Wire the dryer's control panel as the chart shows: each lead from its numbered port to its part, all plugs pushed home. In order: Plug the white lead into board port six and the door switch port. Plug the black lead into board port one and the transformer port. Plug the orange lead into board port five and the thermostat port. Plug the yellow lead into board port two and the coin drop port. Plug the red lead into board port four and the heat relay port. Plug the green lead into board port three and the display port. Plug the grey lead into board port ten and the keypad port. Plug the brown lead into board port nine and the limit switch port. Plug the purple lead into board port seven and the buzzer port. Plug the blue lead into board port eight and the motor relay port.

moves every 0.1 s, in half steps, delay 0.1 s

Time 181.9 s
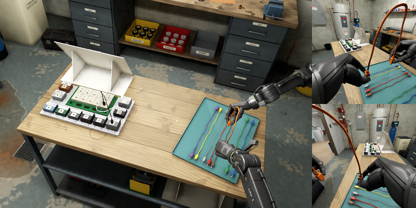C548 R595736439465574443415501552001t514530604i513549605m506537553r492536547l482535543e698706485 L585736408535575557585499448002t513470605i514450605m506462554r491464548l482465544e606708296

B487540466
B485549460
B483555454
B482558450
B482559449
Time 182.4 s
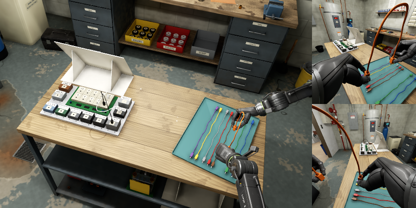C548 R600736430458574448423500563001t514530604i513549605m506537553r492536547l482535543e708706464 L586736401542574552578500437002t513470605i514450605m506462554r491464548l482465544e592708288

B483559449
B483557451
R501498499 B484552456
B486545462
B489537469
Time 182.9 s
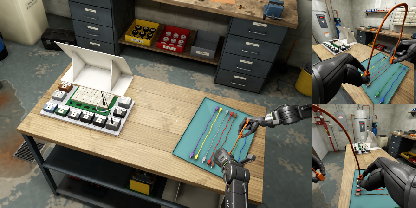C548 R605736420449574457436500577001t514530604i513549605m506537553r492536547l482535543e718706433 L585736394551574543564500423002t513470605i514450605m506462554r491464548l482465544e570708282

B491527477
Lt500493498i500505499r500501501l500500501 B495516486
Rt501513495 B498506494
B500505494
B502511488
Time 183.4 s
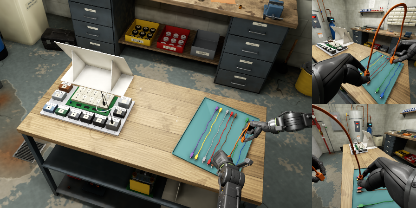C548 R606736416446574461442500581001t514530604i513549605m506537552r492536547l482535543e720706420 L584736391555574539558500419002t512470604i513449605m506462554r491465549l482465544e561708281

B504519479
B505526472
B505533465
B507539458
B508545451
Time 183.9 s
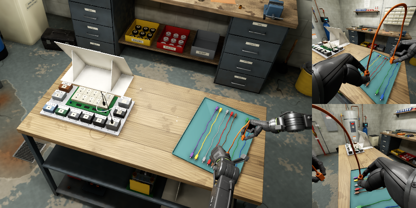C548 R606736419443574466449500586001t514530604i513549605m506537552r492536547l482535543e719706412 L583736395558574534551500414001t512470604i513449605m506462554r491465549l482465544e550708287

B510550446
B511554441
B512558437
B512561433
B513563431
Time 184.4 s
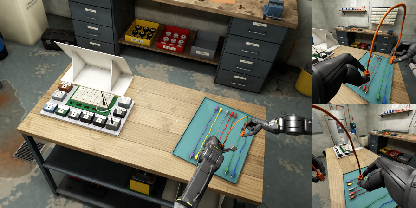C548 R607736423437574479468500595001t514530604i513549605m506537552r492536547l482535543e716706393 L579736406563574521532500405001t512470604i513449605m506462554r491465549l482465544e524708307

B513564430
B513565430
B513564430
B513563431
B513561434
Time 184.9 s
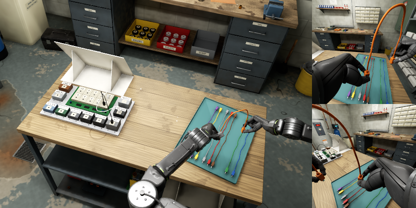C548 R609736428433574496494500600001t514530604i513549605m506537552r492536547l482535543e707706371 L577736419567574504506500400001t512469604i513449605m506462554r491465549l482465544e499708338

B512558437
B511554441
B509550446
B508545451
B507539457
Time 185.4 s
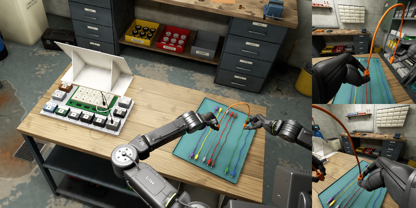C548 R612736433434574512518500598001t514530604i513549605m506537552r492536547l482535543e694706354 L579736431566574488482500402001t512469604i513449605m506462554r491465549l482465544e484708370

B506533464
B505526472
Rt500513495 B503519479
B502512487
hold
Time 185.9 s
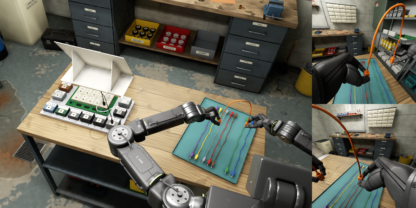C548 R614736435436574520530500595001t513530604i513549605m506537552r492536547l482535543e686706346 L581736437564574480470500405001t512469604i513449605m506462554r491465549l482465544e479708389

B500503500
B500506500
B501511500
B502516500
B502521500
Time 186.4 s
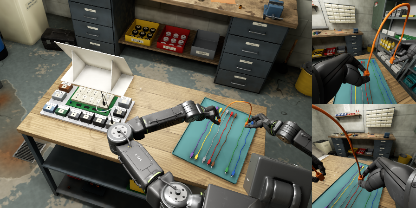C548 R613736435436574521531500595001t512530604i513549605m506537552r492536547l482535543e683706347 L580736438563575479469500405001t512469604i513449605m506462554r491465549l482465544e476708392

B502525500
B502529500
B503533499
B503537499
B504541500
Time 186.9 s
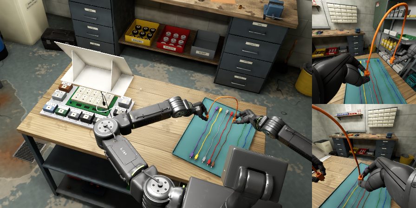C548 R599736441436574521531500595001t512530604i513549605m506537552r492536547l482535543e669706352 L567736444563574479469500405001t512469604i513449605m506462554r491465549l482465544e463708397

B504545500
B504549499
B504552499
Rt502513496 B505554500
B505557500
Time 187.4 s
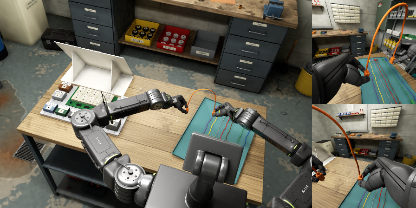C548 R576736451436574521531500595001t512530604i513549605m506537552r492536547l482535543e646706362 L543736454563574479469500405001t512469604i513449605m506462554r491465549l482465544e440708407

B505560499
B505562499
B506564500
B506565500
B506567499
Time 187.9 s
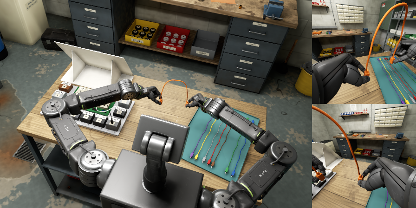C548 R546736464436574521531500595001t513530604i513549605m506537552r492536547l482535543e616706375 L513736467563574479469500405001t512469604i513449605m506462554r491465549l482465544e410708421

B506568499
B506568499
B506569499
B506569499
B506569500
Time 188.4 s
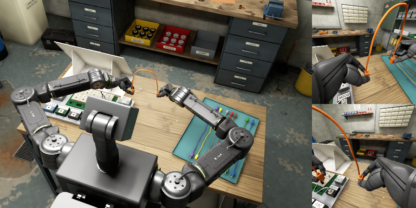C548 R512736479437574521532500595001t513530604i513549605m506537552r492536547l482535543e581706389 L479736482563574479468500405001t512469604i513449605m506462554r491465549l482465544e376708436

B506568500
B506567499
B506566499
B506564499
B505562499
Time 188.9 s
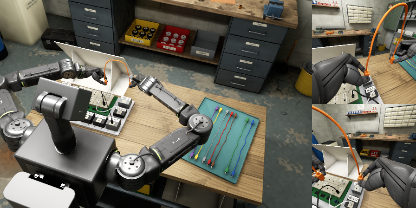C548 R478736494437574521532500595001t513530604i513549605m506537552r492536547l482535543e547706404 L445736497563574478468500405001t512469604i513449605m506462554r491465549l482465544e342708451

B505561500
B505558500
B505555499
B505552499
B504550500
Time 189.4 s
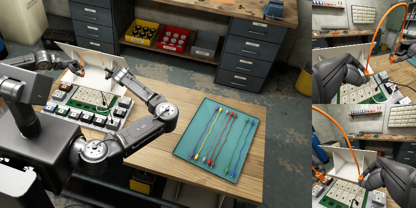C548 R448736507437574521532500595001t513530604i513549605m506537552r492536547l482535543e517706417 L415736510563574478468500405001t512469604i513449605m506462554r491465549l482465544e312708464

B504546500
B504542499
B504538499
B503535500
B502531500
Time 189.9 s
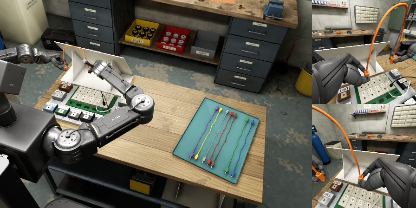C548 R426736517437574522532500595001t513530604i513549605m506537552r492536547l482535543e495706426 L393736520563574478468500405001t512469604i513449605m506462554r491465549l482465544e290708474

B502526500
Rt503513495 B502521500
B502517500
B501513500
B500508500
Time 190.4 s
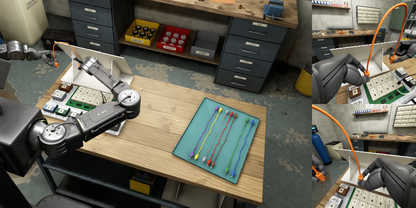C548 R413736522437574522532500595001t513530604i513549605m506537552r492536547l482535543e483706432 L380736525563574478468500405001t512469604i513449605m506462554r491465549l482465544e277708480

hold
hold
hold
hold
hold
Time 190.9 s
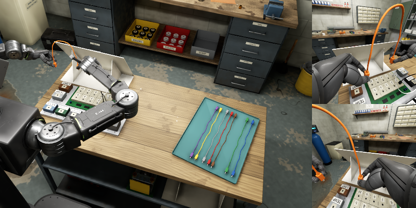C548 R412736522437574522532500595001t514530604i513549605m506537552r492536547l482535543e481706432 L379736525563574478468500405001t512469604i513449605m506462554r491465549l482465544e275708480

hold
hold
hold
hold
R499500498t501519492i504480490m500500501 L501500497t502491497i502510497
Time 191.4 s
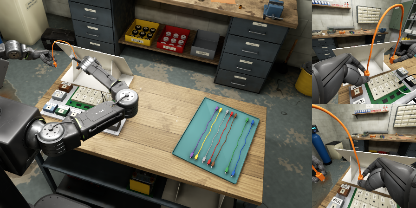C548 R412736523437574522532500595001t514530604i513549605m506537552r492536547l482535543e481706432 L379736526563574478468500405001t512469604i513449605m506462554r491465549l482465544e275708480

R497504497t502525488i505474486 L499504496t502488496i502513496m500500499r500499499l500500499
R495508498t503526488 L499508496
R494512496t503527487i505474485 L496512495t502487495r500499498
R495512498m500500499 L496512495i502513495m500500499
R497514497 L496514495l500500499
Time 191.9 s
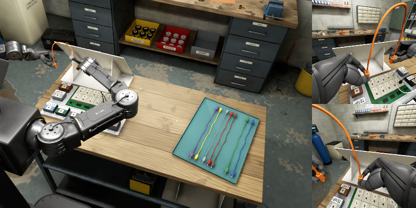C548 R411737523437574521532500595000t513530604i514548605m506537553r492536547l482535543e480706433 L379737525563574478468500405000t512469604i513450605m506462553r491464547l481465544e275709480

R497514497502500499500 L498512494
R497514497 L498512494
R494514496 L496512495499500498500
R494514496 L497514497
R494514496 L497514497
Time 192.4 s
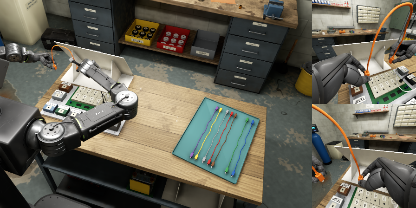C548 R410740522437574522532500595000t512530604i514548605m506537552r492536547l482535543e480708433 L378740525564574478468500405000t513469604i513450605m506462553r491464547l481465543e274710479

R496514495503500501500 L499514496
R496514495t506527487i505475486 L498512494
R497514497 L498512494
R497512497 L498512494
R497512497 L496512495
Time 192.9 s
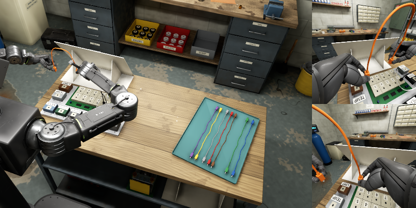C548 R409743522436574523532499595000t513530604i513548605m506537552r492536547l482535543e480711433 L377743525564574478468500405000t513469604i513450605m506462553r491464547l481465543e274711479

R496514495 L497514497
R494514496 L497514497
R494514496 L497514497
R494514496 L498512494
R496514495 L498512494
